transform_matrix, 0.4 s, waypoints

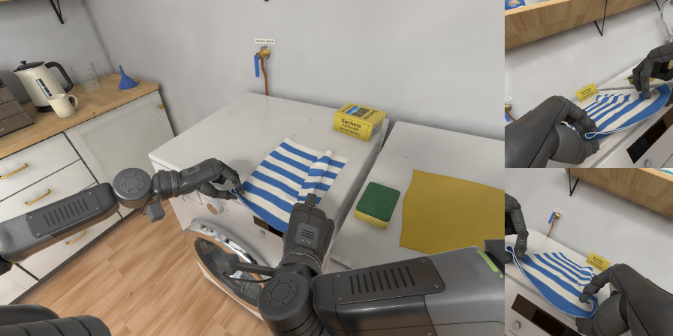R 435 196 9, 53 32 -78, 80 11 59, 31, tips 15 25 124, 24 57 125, 6 86 125, -10 40 66, -21 39 60. L 434 360 21, 47 -41 -78, -76 27 -59, 0, tips 15 -37 125, 24 -55 125, 7 -50 127, -10 -40 66, -21 -39 60. Head 36 32. Camera 147 57 425, 59 50 -63, 58 -81 -9
right matrix: -0.275 0.801 0.532 0.435 0.941 0.110 0.321 0.196 0.198 0.589 -0.784 0.009; gripper: 0.031; thumb: 0.015 0.025 0.124; index: 0.024 0.057 0.125; middle: 0.006 0.086 0.125; ring: -0.010 0.040 0.066; little: -0.021 0.039 0.060
left matrix: -0.451 -0.761 0.467 0.434 -0.873 0.267 -0.408 0.360 0.186 -0.591 -0.785 0.021; gripper: 0.000; thumb: 0.015 -0.037 0.125; index: 0.024 -0.055 0.125; middle: 0.007 -0.050 0.127; ring: -0.010 -0.040 0.066; little: -0.021 -0.039 0.060
head: 0.634 0.552

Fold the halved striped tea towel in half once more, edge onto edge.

right matrix: -0.274 0.801 0.533 0.431 0.941 0.109 0.319 0.190 0.197 0.589 -0.783 0.017; gripper: 0.023; thumb: 0.015 0.030 0.124; index: 0.024 0.050 0.125; little: -0.021 0.038 0.059
left matrix: -0.451 -0.760 0.467 0.435 -0.873 0.268 -0.408 0.360 0.185 -0.592 -0.785 0.022; thumb: 0.015 -0.043 0.124; index: 0.024 -0.047 0.125; middle: 0.007 -0.047 0.125
head: 0.632 0.552
